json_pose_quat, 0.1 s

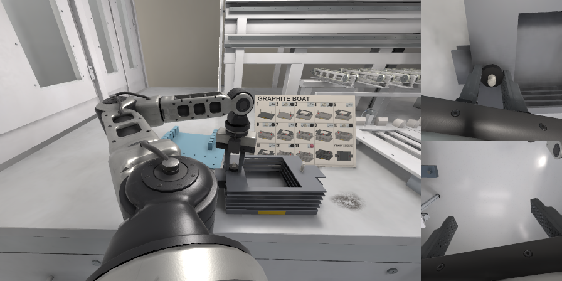R 160 -554 1023, 0 0 -100, 0 100 0, 110. L 232 497 934, 0 0 -100, 87 -49 0, 29. Base. Head 77 28. Camera 61 89 1259, 20 86 -47, 97 -23 0
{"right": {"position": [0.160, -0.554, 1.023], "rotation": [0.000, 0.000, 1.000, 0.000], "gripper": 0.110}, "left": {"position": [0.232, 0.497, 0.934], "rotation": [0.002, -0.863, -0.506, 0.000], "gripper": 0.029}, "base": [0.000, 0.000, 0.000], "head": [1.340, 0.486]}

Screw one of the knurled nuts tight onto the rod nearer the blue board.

{"left": {"rotation": [0.002, -0.780, -0.626, 0.000], "gripper": 0.041}, "head": [1.338, 0.486]}
